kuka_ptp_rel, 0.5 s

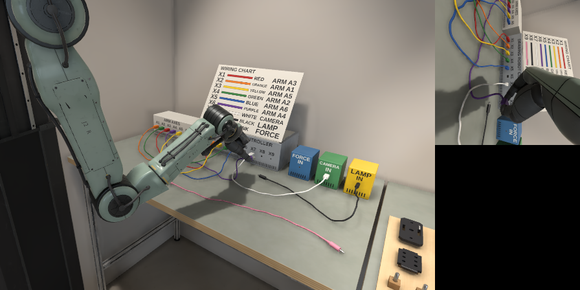R joints -51 6 118 22 -72 -77, 387 478 107, 59 34 -74, -45 89 4, 3, tips 20 42 147, 21 72 149, 8 54 76, -14 52 68. Torso joints 662. Base. Camera 514 -430 493, -24 90 -36, 96 27 4

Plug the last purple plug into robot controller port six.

PTP_REL {A1 3.64, A2 8.39, A3 -11.47, A4 21.44, A5 -13.24, A6 -26.81}
GRIP(0.0)
